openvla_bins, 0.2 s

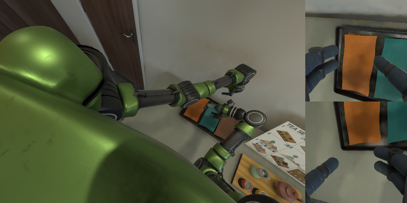R 377 65 703, -21 13 97, 75 65 8, 50, tips 0 -34 145, 12 33 147, -12 33 147. L 497 -82 771, -14 9 99, 77 64 5, 50, tips 0 34 145, 12 -33 146, -12 -33 147. Base. Head 37 65. Camera 899, 0 -42 -91

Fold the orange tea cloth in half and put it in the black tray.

127 122 114 128 128 128 101 128 128 128 128 128 128 128 128 128 128 121 114 128 128 128 100 128 128 128 128 128 128 128 128 128 128 128 128 128 128
